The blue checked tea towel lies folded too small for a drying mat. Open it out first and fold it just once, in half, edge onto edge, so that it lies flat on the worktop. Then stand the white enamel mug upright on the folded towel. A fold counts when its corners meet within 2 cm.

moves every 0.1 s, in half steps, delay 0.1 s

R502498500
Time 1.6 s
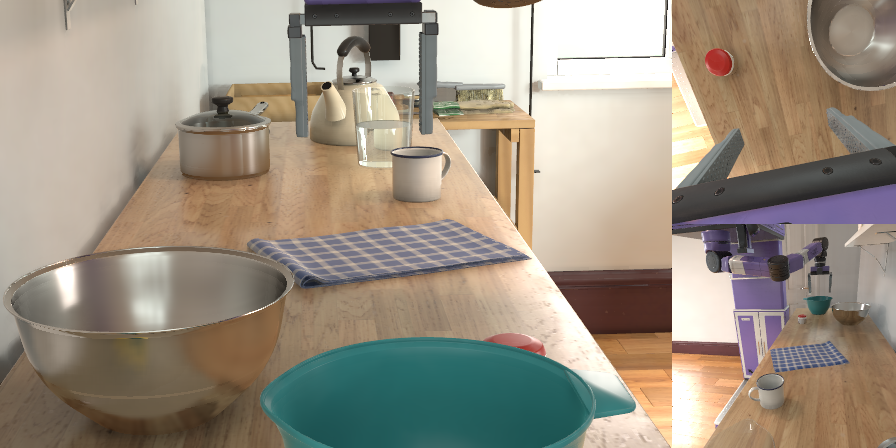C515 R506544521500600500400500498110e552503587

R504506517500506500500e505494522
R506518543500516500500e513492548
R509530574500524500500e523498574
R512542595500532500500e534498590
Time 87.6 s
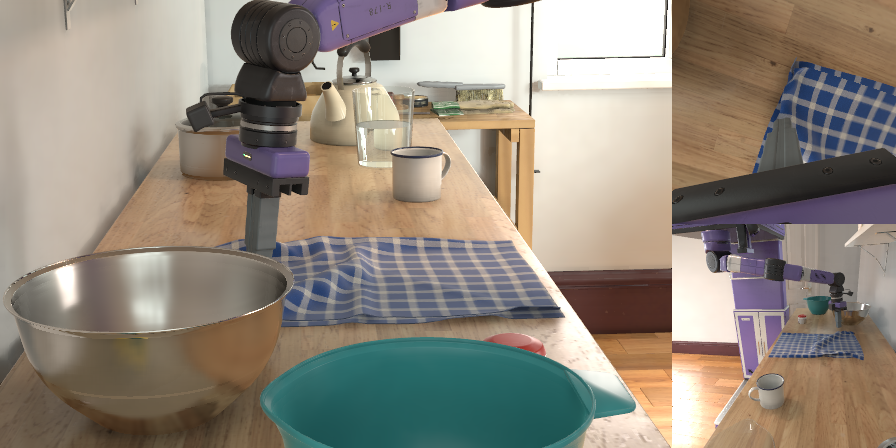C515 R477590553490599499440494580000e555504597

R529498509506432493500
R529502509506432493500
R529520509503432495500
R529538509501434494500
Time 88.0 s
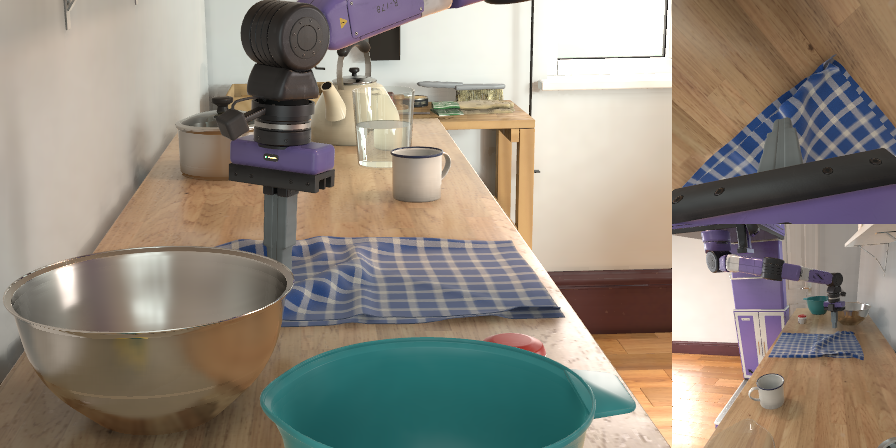C515 R483591555495600500406496535000e557504601

R525542506501446494500
R517534504501462496500
R510526502500480498500
R504522501
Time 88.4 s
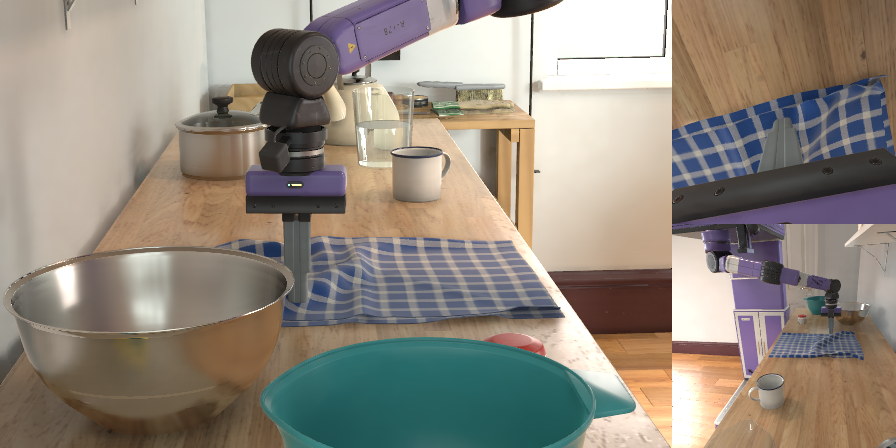C515 R488600557499600500400499499000e558508601

R502514499
R502506500
hold
hold
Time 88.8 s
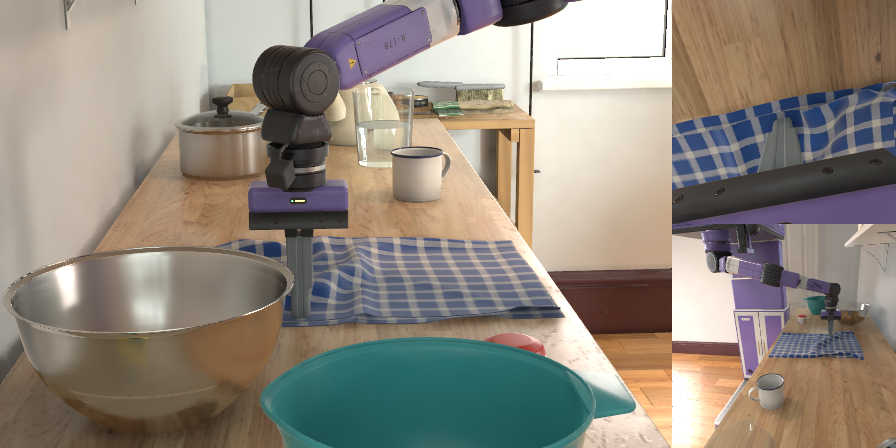C515 R488603557499600500400499498000e558510600

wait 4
R500500498
R498500500500500500520
R492498500
R484498498502500500540
R480500497502500500540
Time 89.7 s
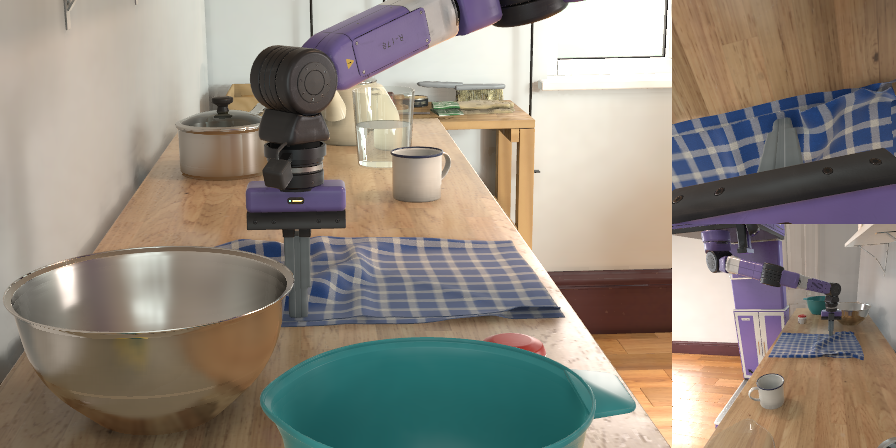C515 R486603557499600500400499498008e557510598

R478500499500500500540
R478500499500500500525
R478500499500500500528
R478498499
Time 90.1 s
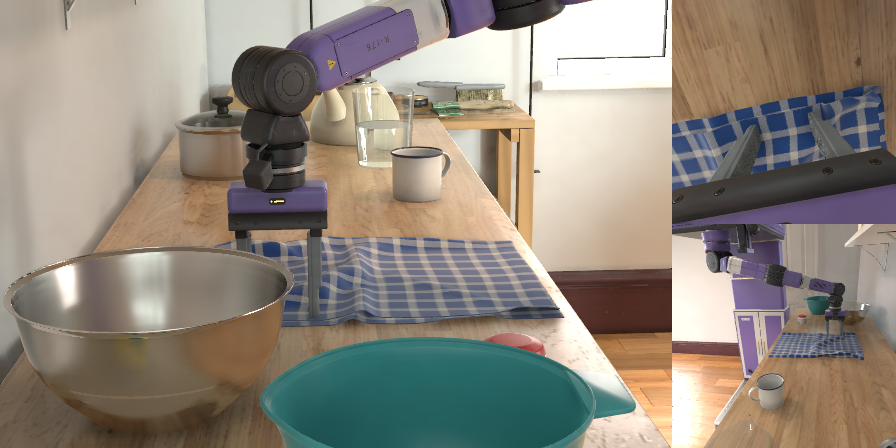C515 R481603557500600500400500498074e555510592

R478500499500500502523
R476500498
R478498499
R485500501
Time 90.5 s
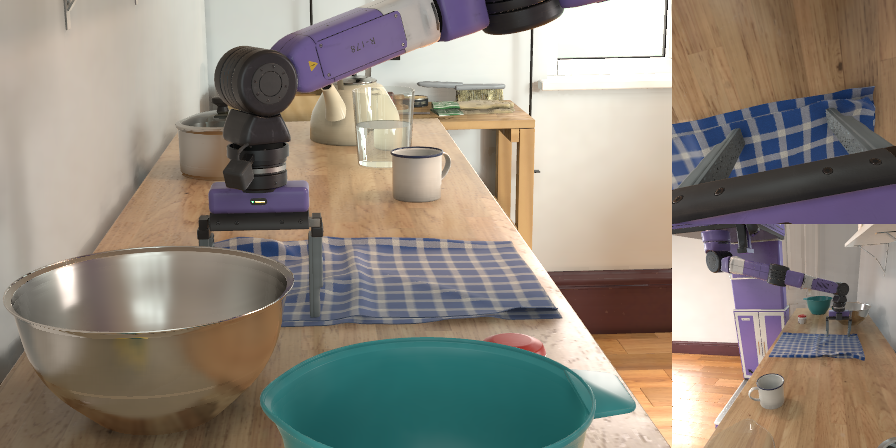C515 R476603557500600499400500498108e553511586

hold
hold
hold
R501474502
R502446507
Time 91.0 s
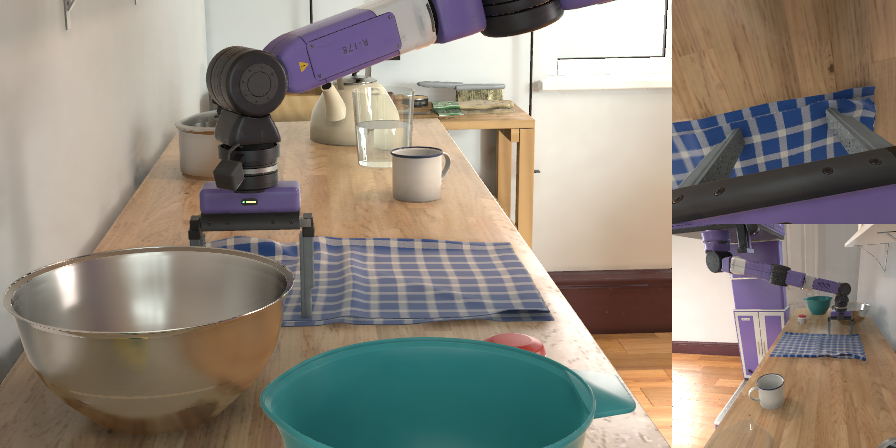C515 R474603557500600499400500498108e553511583

R506426526
R510424544
R511438550e512480552
R511460542e511496538
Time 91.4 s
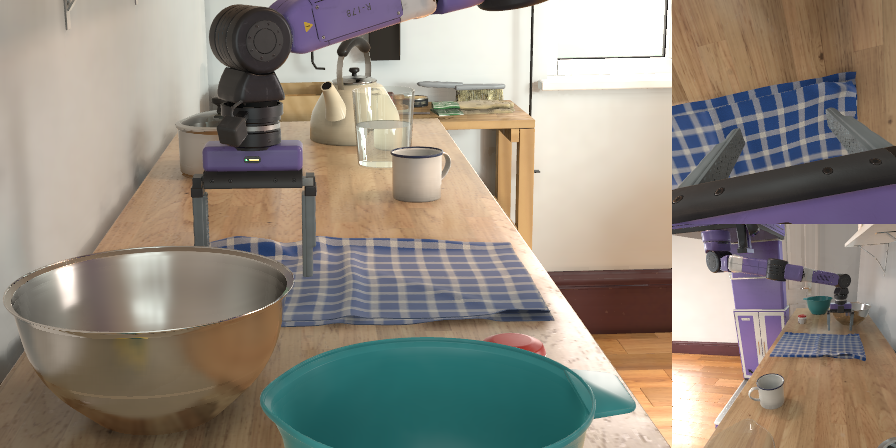C515 R475588563499600500400499498108e555503596

R507482524e508504518
Re501500502
hold
hold
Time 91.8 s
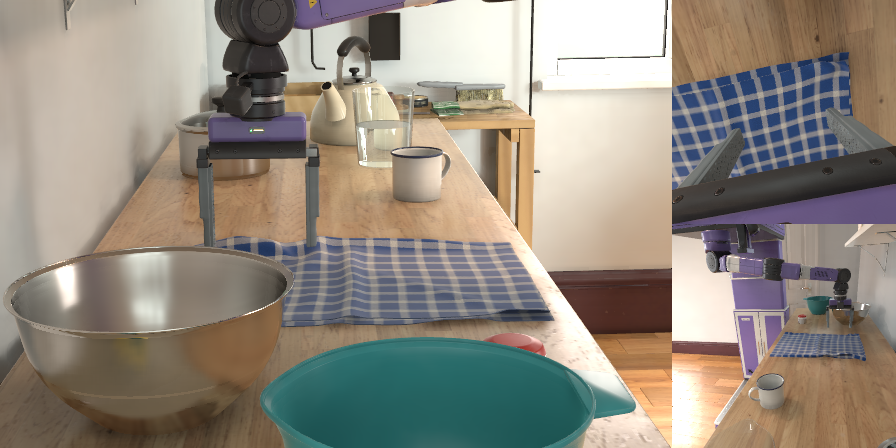C515 R476585568499600500400499498108e556503599

R514482526502506500500e512506528
R526466556502512500500e525502558
R535454585501516502500e536490581
R542450599501520502500e545490587
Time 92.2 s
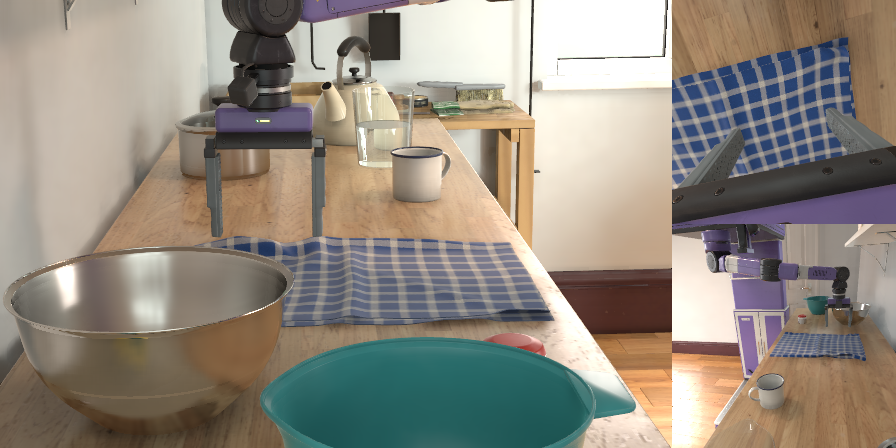C515 R480580576498600501400498504108e561502610

R547462612502522500500
R549476615502522500500
R548488616501522502500
R550494617501524502500
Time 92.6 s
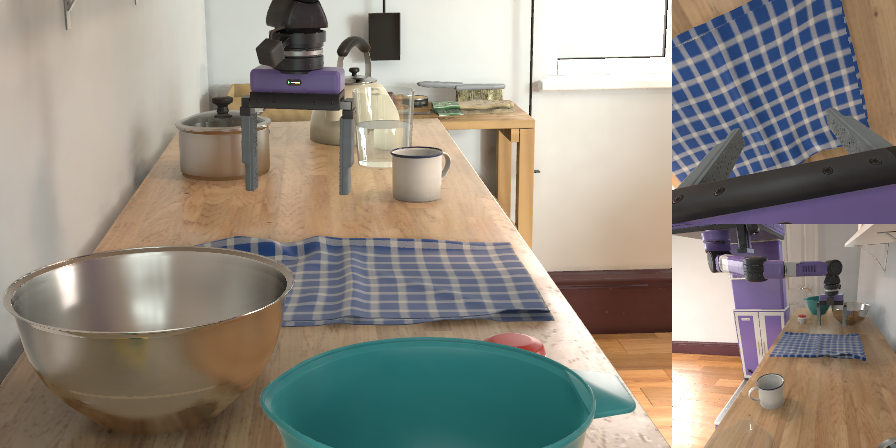C515 R488574597497600502402497518108e570501624

R550498617502524500500
R550496617502522500500
R550496617503522503500
R550496617503524503500e563508544
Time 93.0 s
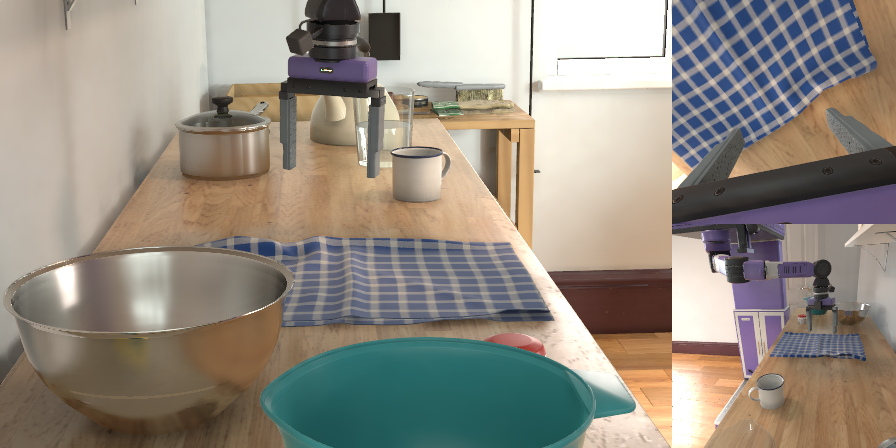C515 R500573626496600504407495537108e588500641

R550498617501524502500e557504538
R550498619501522502500e556498534
R550496617503522503500e555500530
R550496617503524505500
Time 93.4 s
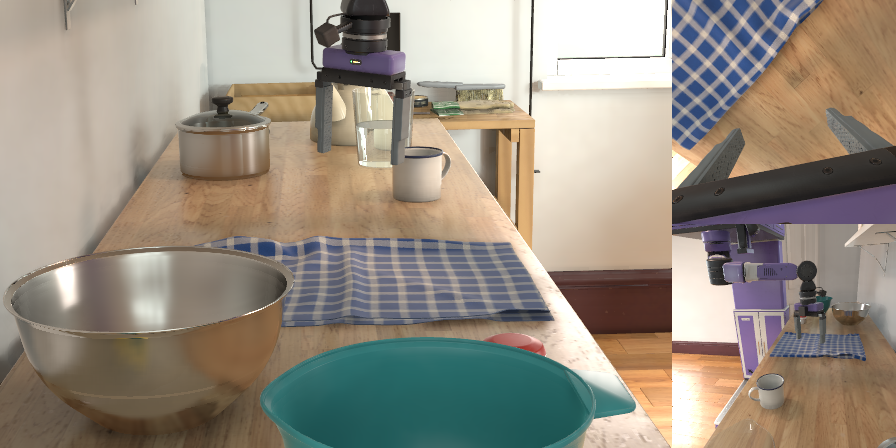C515 R509574649495600506414492551108e598501647

R550498617501524504500
R550496617501522502500
R550498617501522502500
R550500617503522505500
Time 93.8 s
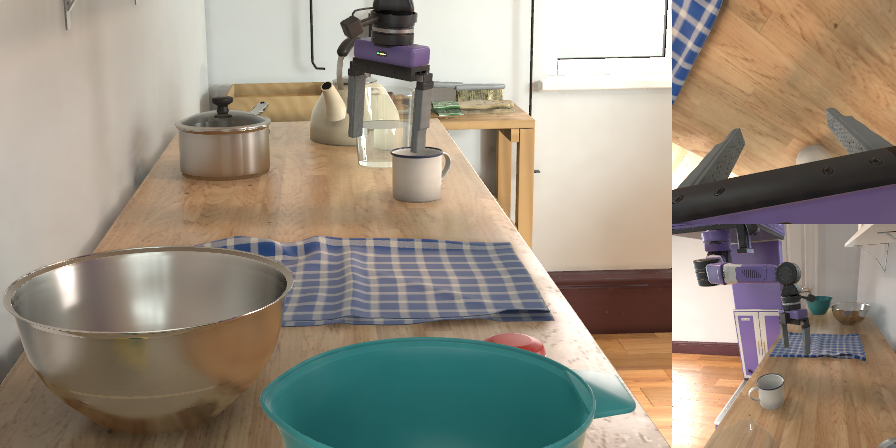C515 R520574675494599508425490565108e608501652

R548506616503524505500
R547512612503522505500
R538512589503518505500
R528508562501512502500
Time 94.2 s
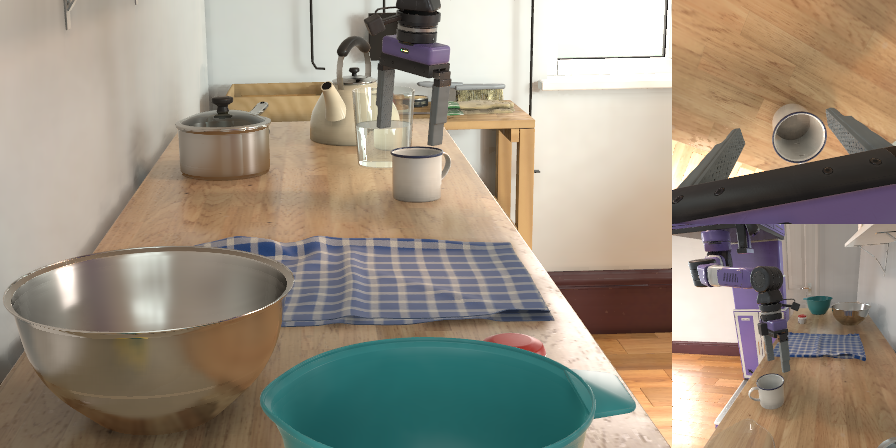C515 R531576703492599510438487578108e611502653

R513504532502506500500
R504500509
hold
hold
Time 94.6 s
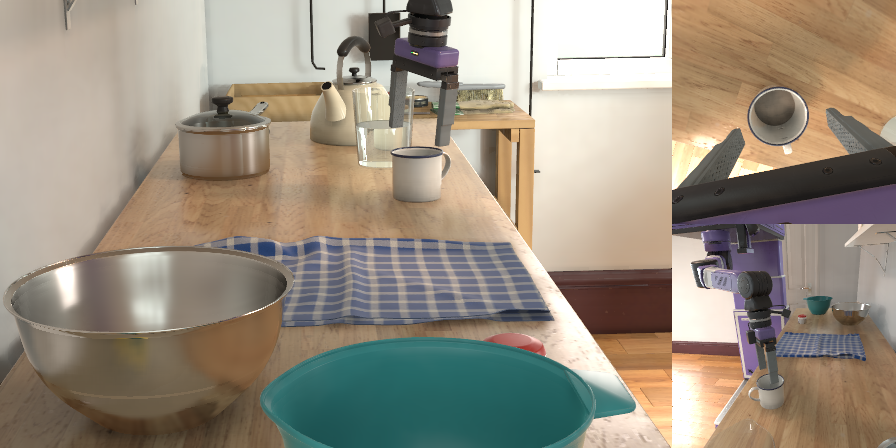C515 R534577709492599511442486580108e609502652

hold
hold
R499494496
hold
hold
